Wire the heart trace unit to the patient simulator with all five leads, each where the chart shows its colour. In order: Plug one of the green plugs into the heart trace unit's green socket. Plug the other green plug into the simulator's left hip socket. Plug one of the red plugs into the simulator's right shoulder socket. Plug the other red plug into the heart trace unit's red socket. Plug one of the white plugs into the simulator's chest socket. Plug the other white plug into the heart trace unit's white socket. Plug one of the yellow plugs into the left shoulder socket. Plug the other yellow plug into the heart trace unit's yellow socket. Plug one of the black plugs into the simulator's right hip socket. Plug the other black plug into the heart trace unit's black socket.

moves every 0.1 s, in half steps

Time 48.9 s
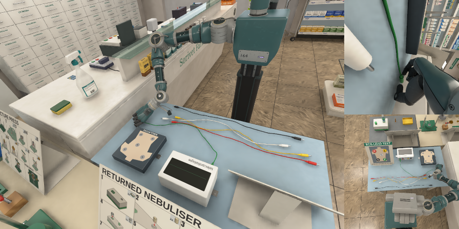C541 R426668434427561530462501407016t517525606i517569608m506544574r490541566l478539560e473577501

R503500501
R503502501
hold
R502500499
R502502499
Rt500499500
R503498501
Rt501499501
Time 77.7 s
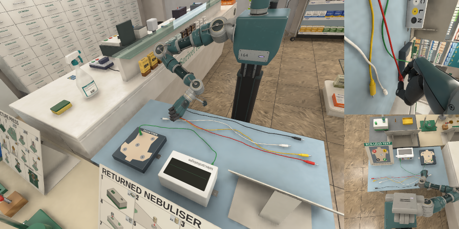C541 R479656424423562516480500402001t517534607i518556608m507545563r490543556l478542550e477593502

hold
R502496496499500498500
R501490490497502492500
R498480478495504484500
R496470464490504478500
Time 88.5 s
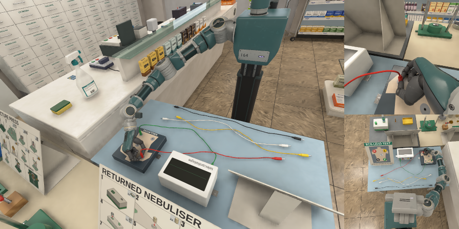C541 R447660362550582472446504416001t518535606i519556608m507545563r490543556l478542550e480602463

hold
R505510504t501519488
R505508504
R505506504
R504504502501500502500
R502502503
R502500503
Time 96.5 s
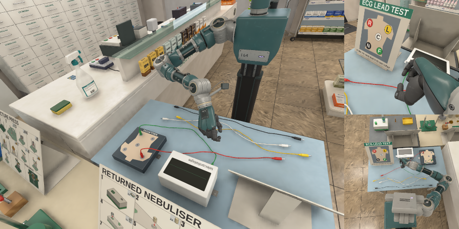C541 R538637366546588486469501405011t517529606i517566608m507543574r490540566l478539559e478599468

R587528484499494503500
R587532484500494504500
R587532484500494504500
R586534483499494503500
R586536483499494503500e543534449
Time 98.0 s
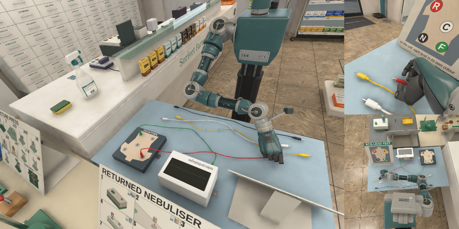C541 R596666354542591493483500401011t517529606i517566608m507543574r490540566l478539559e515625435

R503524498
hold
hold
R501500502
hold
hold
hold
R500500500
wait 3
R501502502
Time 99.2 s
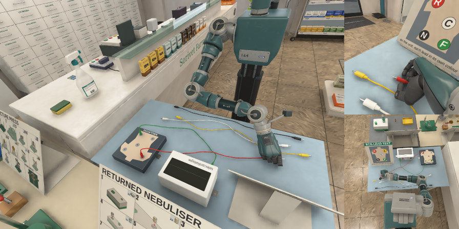C541 R596668354542591493483500402011t517529606i517566608m507543574r490540566l478539559e516626436

R500504500
R499506498
R499504498
hold
hold
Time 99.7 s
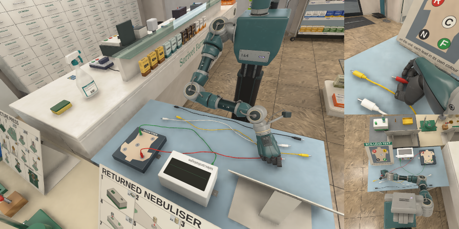C541 R596669354542591493483500402011t517529606i517566608m507543574r490540566l478539559e516626436

R502502499
hold
R503502501
R501502502
hold
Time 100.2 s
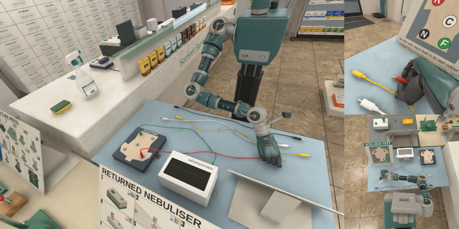C541 R595670354542591493483500402011t517529606i517566608m507543574r490540566l478539559e516626436

R500502500
hold
R503502501t500499500
R503504501i500499500e498494497
hold
R503500501
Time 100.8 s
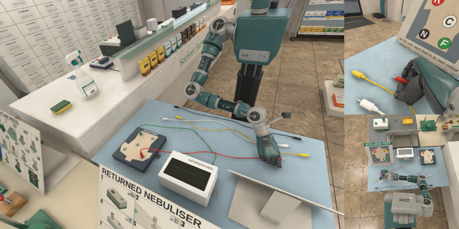C541 R595670354542591493483500401011t517528606i517566608m507543574r490540566l478539559e516626436

Re502506503
hold
Rt500500501
hold
hold
Rt500501500
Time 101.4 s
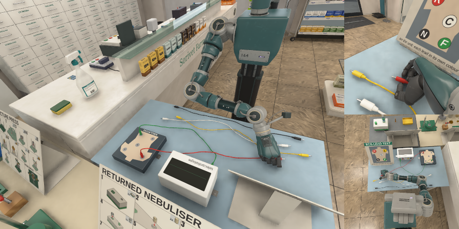C541 R595670354542590493483500402011t517528607i517565608m507543574r490540566l478539559e516626436

R501502502t500503499i500497499r500500499
R501504502t501506498i501494498m500500498r500500497l501500498
Rt501509496i502492496m500500497
Rt501509497i502492497m500500497r500500497l501501497
R502502499i501495498m500500497r500500497
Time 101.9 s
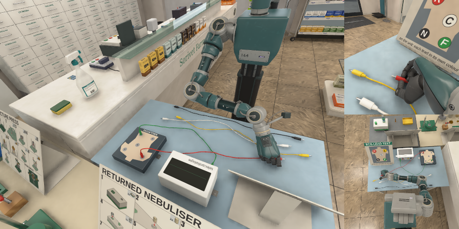C541 R595670354542591493483500402000t519535604i519558605m507543571r490540563l479540556e516626436

Rt500505499i500496499m500500497r500500497l500500498
Rt500506498i500495499m500500497r500500497l500500498
Rt500507497i501494498m500500497l500500498
Ri501493498m500500497r500501497l500501498
Rt500507497m500500497l500501498
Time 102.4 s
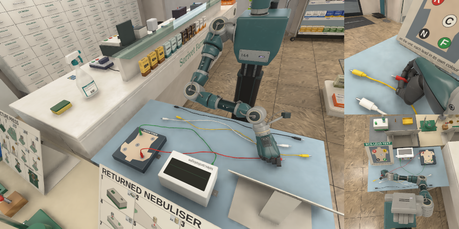C541 R595670354542590493483500402000t518536605i519558606m507543566r490540558l478541553e516626436

Rr500501498l500501498
Rm500501498r500501498l500501498
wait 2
R503500501t501511495i502490495m500501499r500502499
R503498501t501512494i502489494
R503490501t501513494i503488494
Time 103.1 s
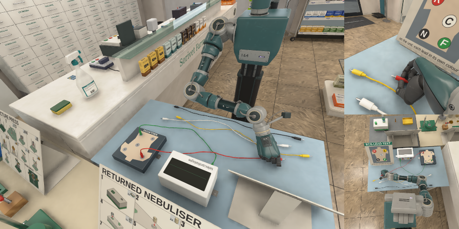C541 R595670354542591493483500402000t518537605i519558607m507545563r490543556l478542551e516626436

R503484501
R503480501
R504480502
R504480502t505515491i494489493
R503478501
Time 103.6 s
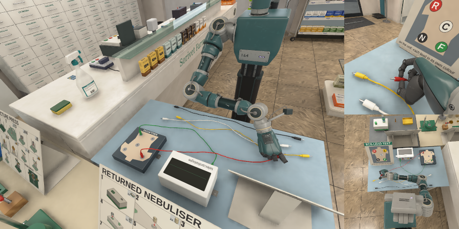C541 R596665354542591493483500402000t516537606i523557608m507545563r490543556l478542551e515625435

R498476501
R496470505
R493470507
R494472506
R497482502
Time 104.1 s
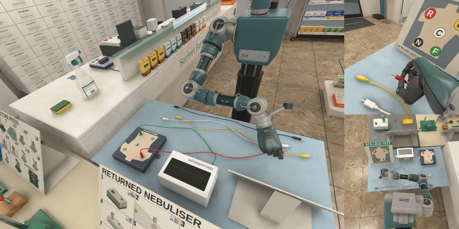C541 R594658355542590493483500402000t518537606i519557608m507545563r490543556l478542551e513623435

hold
hold
hold
R494498506502504499500
R486496511503512498500
R474494519504522495500e489506519
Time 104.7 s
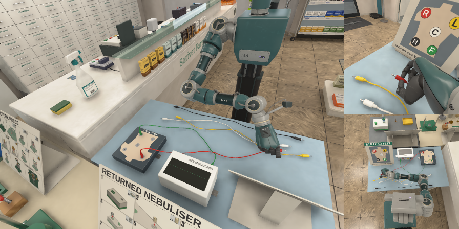C541 R592657356543590492477502403000t518537606i519557608m507545563r490543556l478542551e512623436

R467494523506528494500
R463494524508532495500
R465494523508532495500
R466492524508532495500
R463490524508534495500
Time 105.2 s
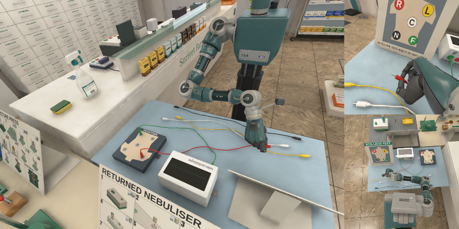C541 R582655362544588485452510413000t518537606i519557608m507545563r490543556l478542551e510626443

R463492524508534495500
R462492522508532495500e493506519
R465492523508532495500
R465490523508532495500
R464494525508532495500t504514492
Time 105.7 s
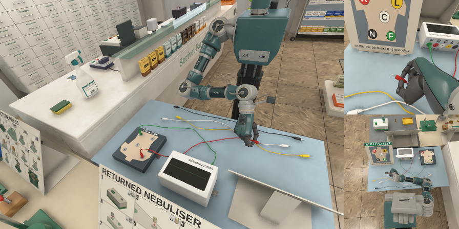C541 R572653367544587479430519431000t518537606i519557608m507545563r490543556l478542551e509629448

R463494524508532495500
R461494520508532495500e495504515
R461494518508532495500
R459498514507532496500
R458500513508532495500
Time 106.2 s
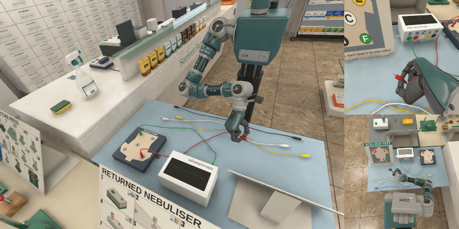C541 R561652372542586472415527455000t519537606i519557608m507545563r490543556l478542551e508631453

R454502510508534495500
R454502510508534495500e495502510
R455502512508532495500
R457502511508532495500
R456502509508532495500
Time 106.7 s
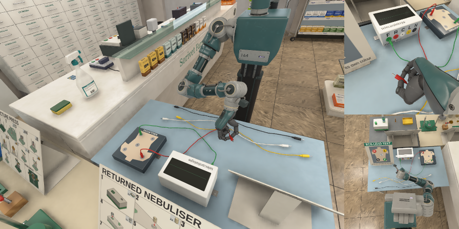C541 R549652374538586467408534483000t519537606i519557608m507545563r490543556l478542551e508632456

R454502506508532495500
R453502504508532495500
R456504502508532495500
R457506496507532496500e501498494
R457508485507532496500
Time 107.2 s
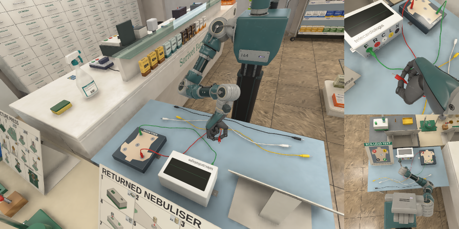C541 R537654374532587463409539512000t519537606i519557608m507545563r490543556l478542551e508633457

R456510471508532495500
R458514460508532495500
R461518454507532496500
R463520450507530496500
R463518446505520497500e507484460
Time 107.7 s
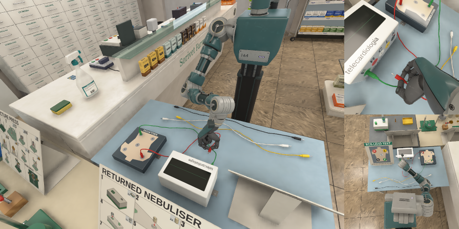C541 R526658363527588461418542539000t519537606i519557608m507545563r490543556l478542551e512632449

R463514446
R471510455
R482506469498500501500
R495502484
hold
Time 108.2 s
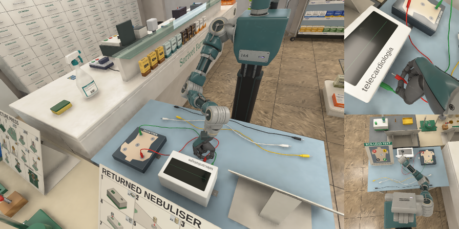C541 R520660355526588460419542540000t519537606i519557608m507545563r490543556l478542551e513628442

hold
hold
R500500500
R499502498500498500500
R498502497500496500500
R500502496500494500500
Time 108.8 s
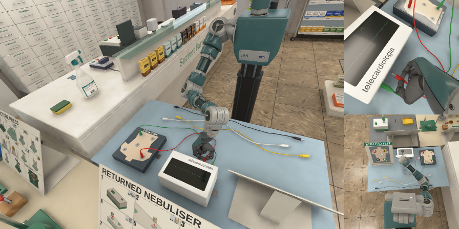C541 R519661354527588461418542539000t519537606i519557608m507545563r490543556l478542551e512628442

R500502496500494500500
R500502496500494500500
R500500496
R501500497500496500500
hold
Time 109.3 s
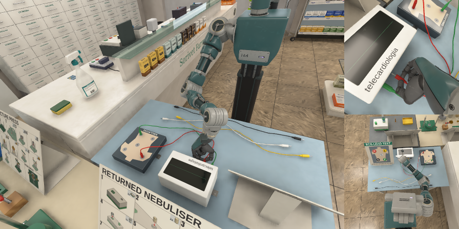C541 R519661353529588462417542535000t519537606i519557608m507545563r490543556l478542551e512627442

hold
hold
Rt503516491i503485491
R502498499t502517490i503484490
R503496498
R503496498
